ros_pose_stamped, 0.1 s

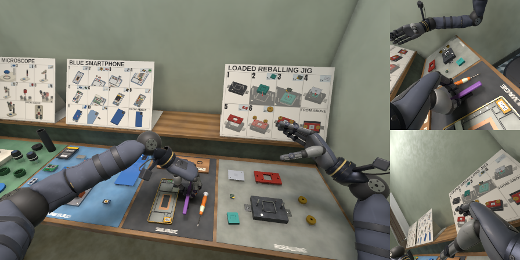R 589 -198 1008, 13 99 -6, 90 -10 42, 96, tips 15 -12 123, 21 106 124, 4 106 125, -13 107 122, -28 104 102. L 502 85 820, -4 -6 -100, -3 100 -6, 6, tips 15 -37 124, 23 -58 125, 8 -58 125, -10 -43 56, -22 -41 51. Base. Camera 138 12 1325, 82 11 -56, 14 -99 0
right_pose: {position: {x: 0.5894, y: -0.1983, z: 1.0075}, orientation: {x: -0.432, y: -0.585, z: -0.601, w: 0.331}}
right_gripper: {position: 0.0960}
right_thumb: {thumb_x: 0.0150, thumb_y: -0.0120, thumb_z: 0.1231}
right_index: {index_x: 0.0211, index_y: 0.1056, index_z: 0.1242}
right_middle: {middle_x: 0.0039, middle_y: 0.1062, middle_z: 0.1253}
right_ring: {ring_x: -0.0125, ring_y: 0.1067, ring_z: 0.1216}
right_little: {little_x: -0.0281, little_y: 0.1044, little_z: 0.1022}
left_pose: {position: {x: 0.5017, y: 0.0852, z: 0.8195}, orientation: {x: 0.016, y: -0.999, z: 0.032, w: 0.020}}
left_gripper: {position: 0.0062}
left_thumb: {thumb_x: 0.0146, thumb_y: -0.0368, thumb_z: 0.1241}
left_index: {index_x: 0.0234, index_y: -0.0577, index_z: 0.1248}
left_middle: {middle_x: 0.0075, middle_y: -0.0583, middle_z: 0.1252}
left_ring: {ring_x: -0.0100, ring_y: -0.0430, ring_z: 0.0558}
left_little: {little_x: -0.0219, little_y: -0.0415, little_z: 0.0508}
base: {forward: 0.0000, left: 0.0000, turn_left: 0.000}

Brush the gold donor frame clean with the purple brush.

right_pose: {position: {x: 0.5893, y: -0.1981, z: 1.0077}, orientation: {x: -0.432, y: -0.586, z: -0.601, w: 0.330}}
left_pose: {position: {x: 0.5020, y: 0.0841, z: 0.8104}, orientation: {x: 0.018, y: -0.999, z: 0.033, w: 0.019}}
left_gripper: {position: 0.0000}
left_thumb: {thumb_x: 0.0196, thumb_y: -0.0628, thumb_z: 0.1131}
left_index: {index_x: 0.0214, index_y: -0.0449, index_z: 0.1200}
left_middle: {middle_x: 0.0055, middle_y: -0.0453, middle_z: 0.1192}
left_ring: {ring_x: -0.0101, ring_y: -0.0432, ring_z: 0.0557}
left_little: {little_x: -0.0216, little_y: -0.0415, little_z: 0.0507}
base: {forward: 0.0001, left: 0.0000, turn_left: 0.000}
